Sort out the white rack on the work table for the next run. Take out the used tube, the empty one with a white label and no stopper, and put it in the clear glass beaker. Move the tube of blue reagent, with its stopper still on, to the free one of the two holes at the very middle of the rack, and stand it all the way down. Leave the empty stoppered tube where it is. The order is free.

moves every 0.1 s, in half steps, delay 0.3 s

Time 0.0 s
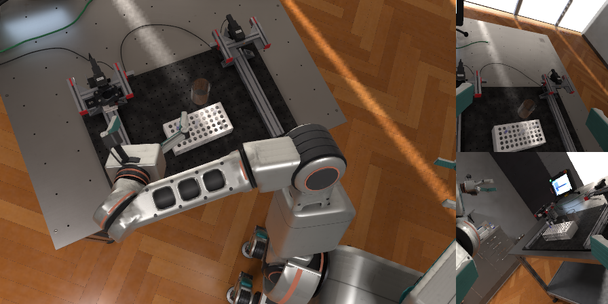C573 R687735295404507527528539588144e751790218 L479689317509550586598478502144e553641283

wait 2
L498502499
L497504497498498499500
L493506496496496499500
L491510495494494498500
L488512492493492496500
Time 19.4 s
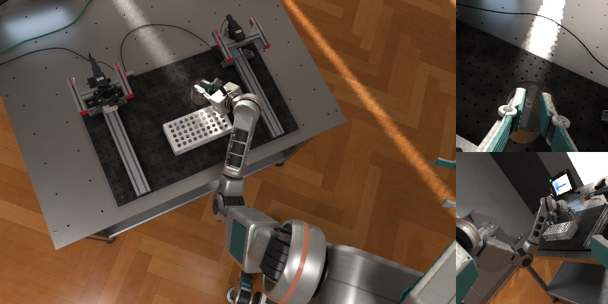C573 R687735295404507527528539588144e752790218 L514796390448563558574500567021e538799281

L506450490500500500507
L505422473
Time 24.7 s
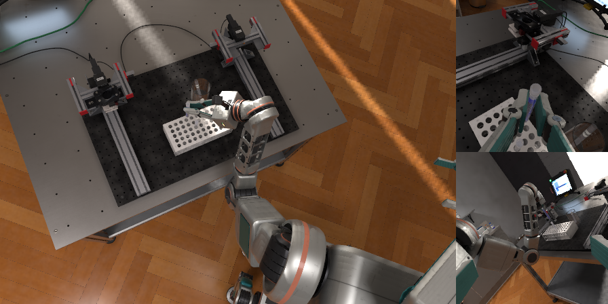C573 R687735295404507527528539588144e752790218 L506767358423561519524500597012e557794294

L548500491500470500500e599470517
L544500477e588484496
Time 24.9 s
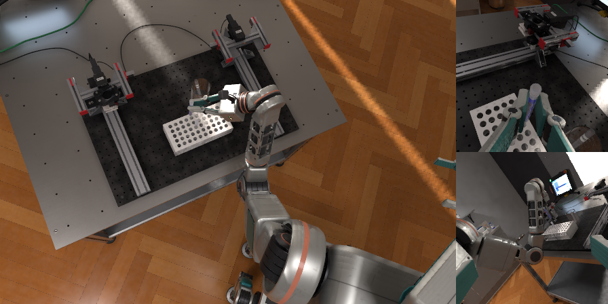C573 R687735295404507527528539588144e752790218 L508767360422561511514500599012e566791299

L529500475e559496487
L514500483499498502500e532500490
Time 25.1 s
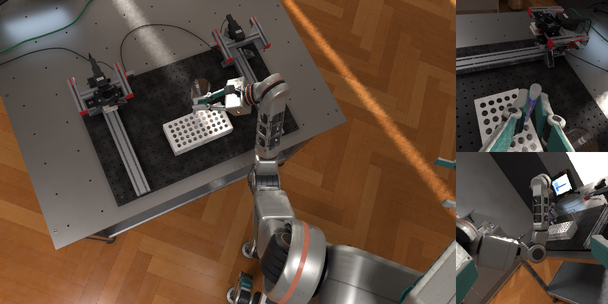C573 R687735295404507527528539588144e752790218 L512767360421561501502500600012e575787302

L502502494499498502500
L500502500
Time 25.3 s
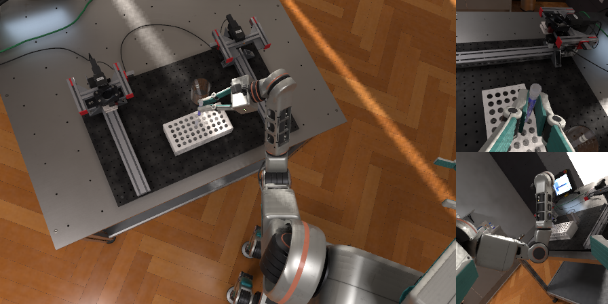C573 R687735295404507527528539588144e752790218 L516767358421561499498500600012e581787300

hold
hold
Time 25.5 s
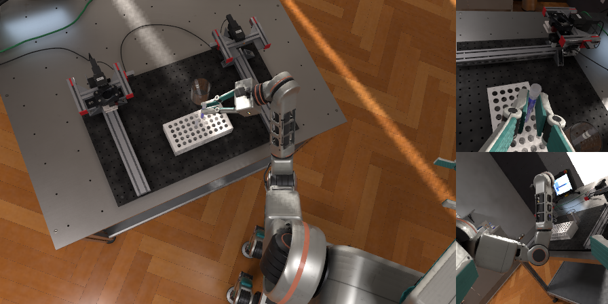C573 R687735295404507527528539588144e752790218 L517767357421561498498500600012e583787300

L500520500
L500544500e491522477
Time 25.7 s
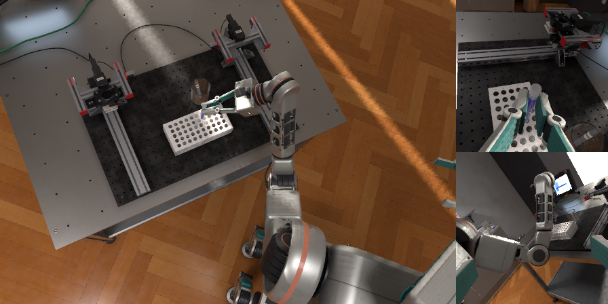C573 R687735295404507527528539588144e752790218 L517767357420560498497500600012e583787300

L498566499e493532465
L498572499e490532462
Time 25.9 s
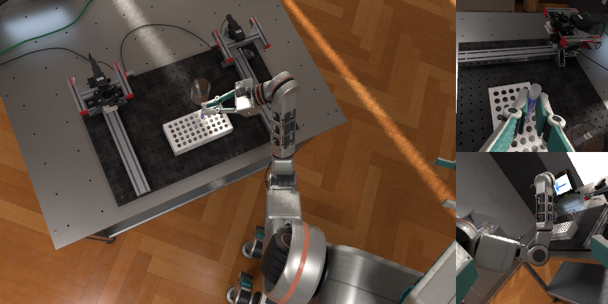C573 R687735295404507527528539588144e752790218 L517767357420561498497500600012e582787300

L500564500
L500546500
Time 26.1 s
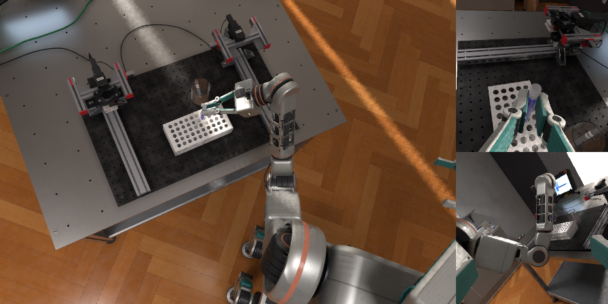C573 R687735295404507527528539588144e752790218 L517771357420560498497500600012e581790297

L500526500
L500512500
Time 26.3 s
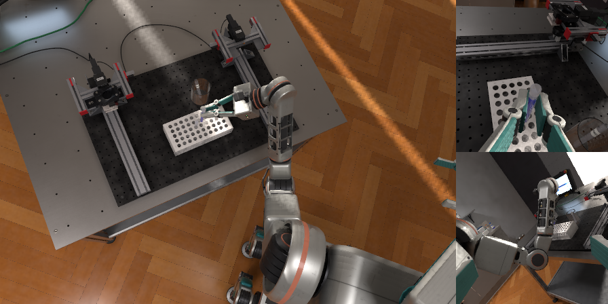C573 R687735295404507527528539588144e752790218 L517779357420560498497500600012e580793294

hold
hold
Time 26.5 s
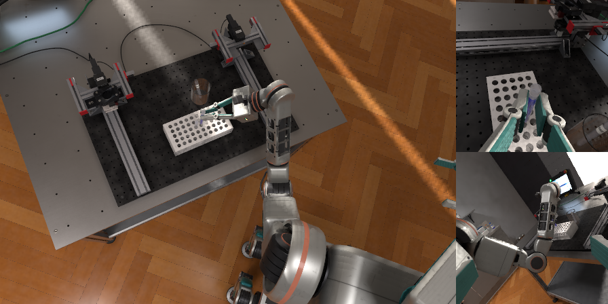C573 R687735295404507527528539588144e752790218 L517781357420560498497500600012e579794292

hold
L500506500
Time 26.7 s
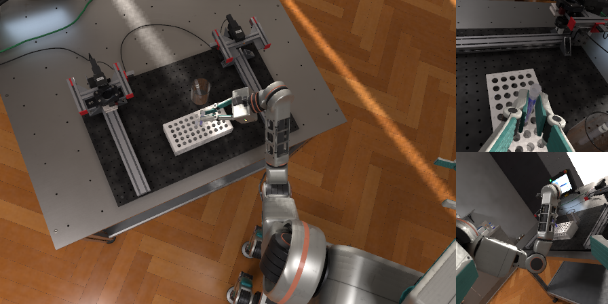C573 R687735295404507527528539588144e752790218 L517782357420560498497500600012e579794292

L502512501
L502518501
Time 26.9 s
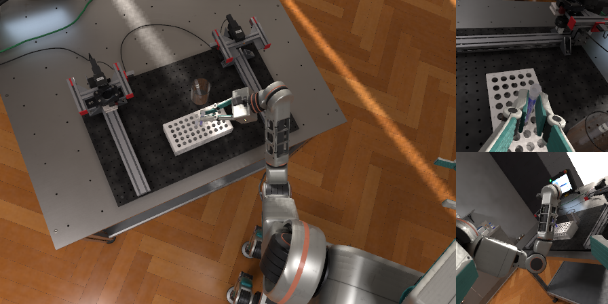C573 R687735295404507527528539588144e752790218 L517782357420561498497500600012e579794292

L502522501
L500526500
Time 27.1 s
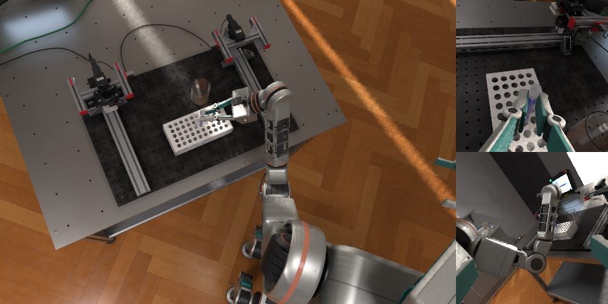C573 R687735295404507527528539588144e752790218 L517783357420561498497500600012e579794292

L500532500
L500540500
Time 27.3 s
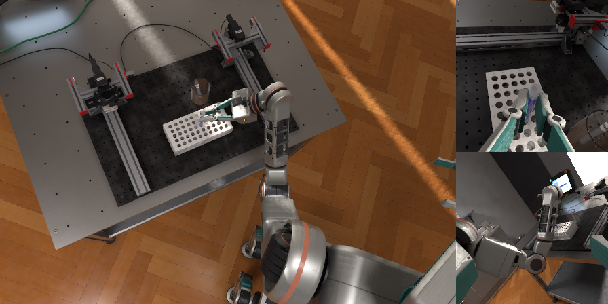C573 R687735295404507527528539588144e752790218 L517785357420560498497500600012e578795291

L500544500
L500544500
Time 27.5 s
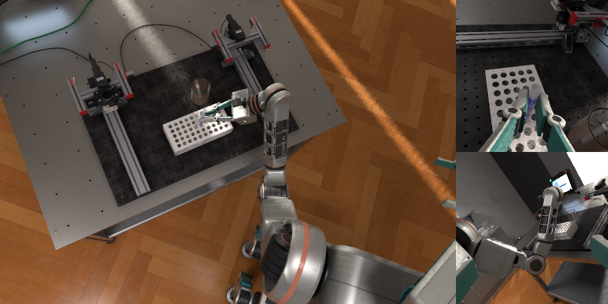C573 R687735295404507527528539588144e752790218 L517787357420560498497500600012e577796290

L500542500
L500536500501500498500
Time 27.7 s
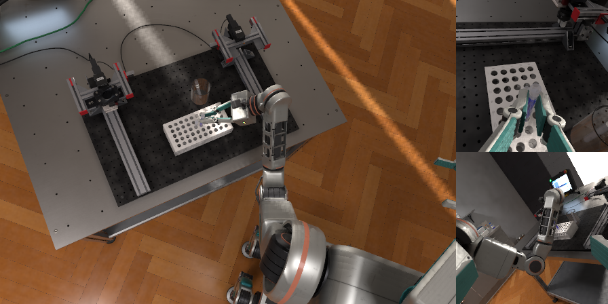C573 R687735295404507527528539588144e752790218 L517790357420560498497500600012e575798288

L500526500
L500516500e500504494
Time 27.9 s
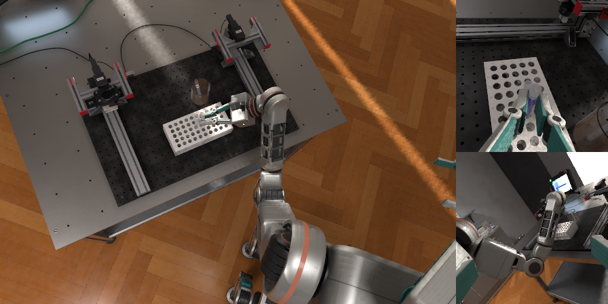C573 R687735295404507527528539588144e752790218 L517795357420560498497500600012e573799286

hold
hold
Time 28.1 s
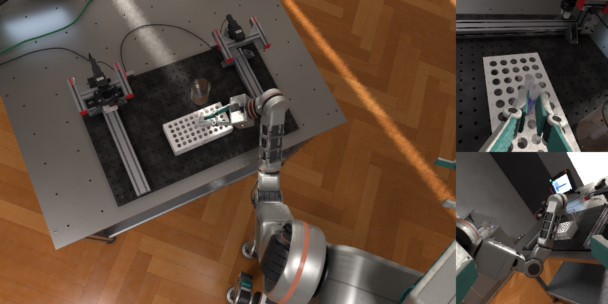C573 R687735295404507527528539588144e752790218 L517798357420561498497500600012e572800285

hold
L500502500500500500514
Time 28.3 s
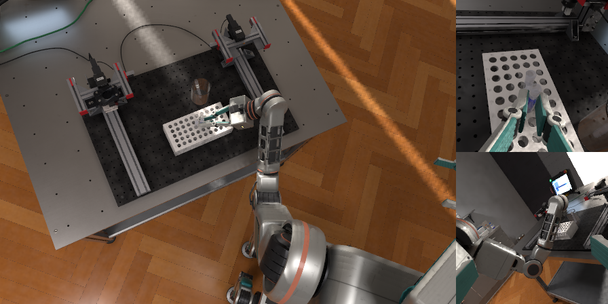C573 R687735295404507527528539588144e752790218 L517798357420561498497500600012e572800285

L500502500500500500512
hold
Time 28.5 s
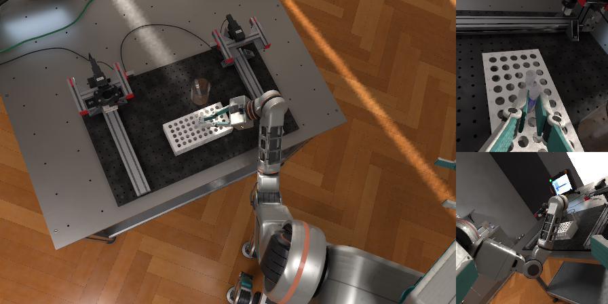C573 R687735295404507527528539588144e752790218 L517798357420560498497500600012e572800285

hold
hold
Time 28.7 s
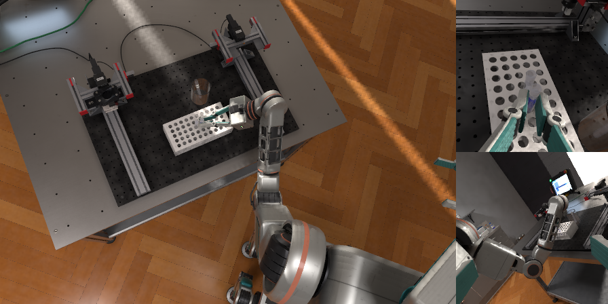C573 R687735295404507527528539588144e752790218 L517798357420560498497499600012e572800285

hold
L502498501500500500526
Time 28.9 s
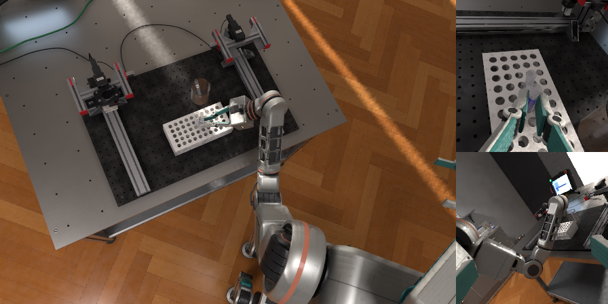C573 R687735295404507527528539588144e752790218 L517798357420560498497499600012e572800285

L510486501
L520468501
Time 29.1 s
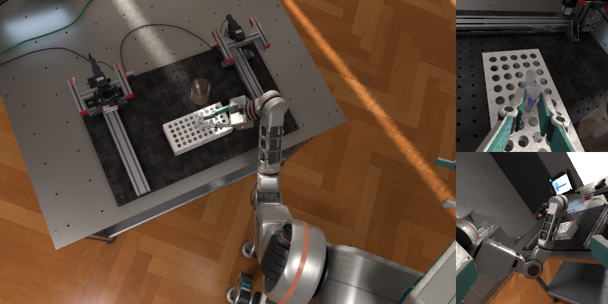C573 R687735295404507527528539588144e752790218 L517799357420560498497500600024e572800285

L528440501
L531416500e552468537
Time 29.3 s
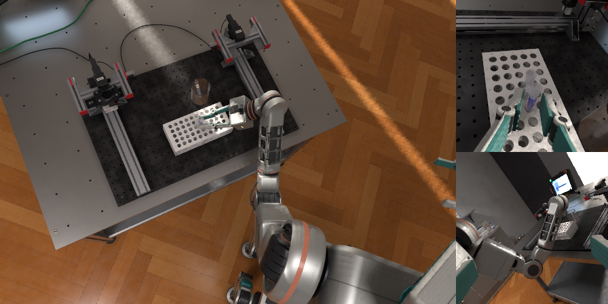C573 R687735295404507527528539588144e752790218 L517798357420560498497500600024e573800285

L524398500e545460546
L516390500e537454553
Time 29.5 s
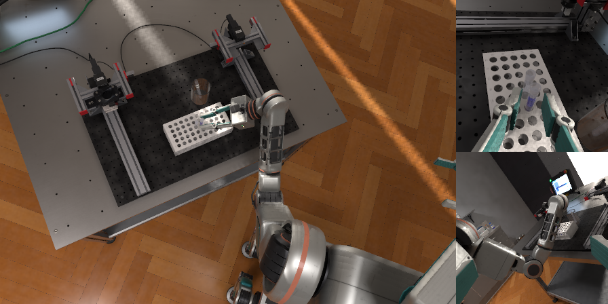C573 R687735295404507527528539588144e752790218 L519795357420561498497500600049e577798286

L507400501e535452548
L504418501e531458540
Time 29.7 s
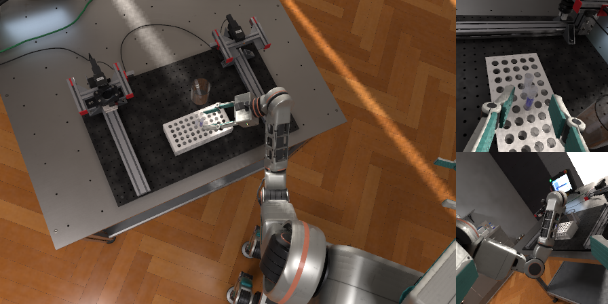C573 R687735295404507527527539588144e752790218 L522788357420561498497499600050e581795290

L501450498e520472525
Le509488511
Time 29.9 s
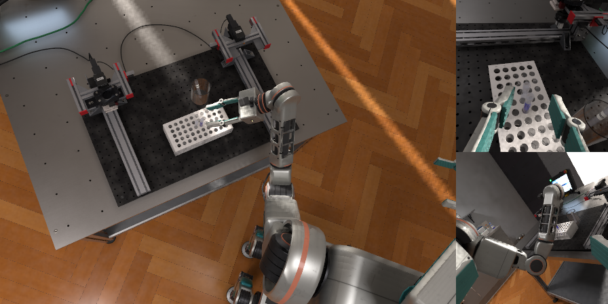C573 R687735295404507527528539588144e752790218 L523778357421561498497499600050e584791295

hold
hold
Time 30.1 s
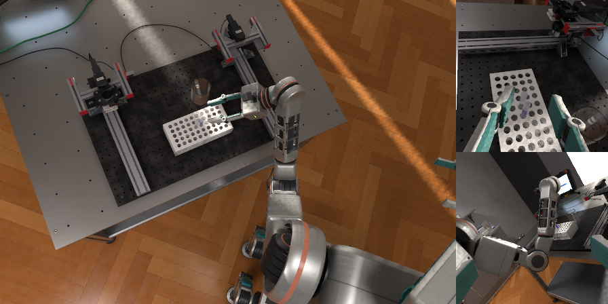C573 R687735295404507527528539588144e752790218 L523771357421561498497499600050e586788297

hold
hold
